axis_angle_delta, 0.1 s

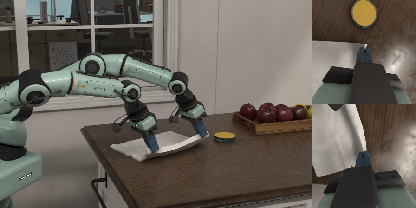R 479 285 52, 24 33 -91, 86 -51 3, 4. L 573 498 55, 27 38 -88, 86 -51 4, 5. Camera 1193 -1157 617, -43 87 -25, 90 44 1

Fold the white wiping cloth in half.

right position: -3.9 1.7 3.1; rotation: -0.62 -0.73 0.29 7.0; gripper: 0.0
left position: -4.0 1.7 3.1; rotation: -0.54 -0.79 0.30 6.6; gripper: 0.0
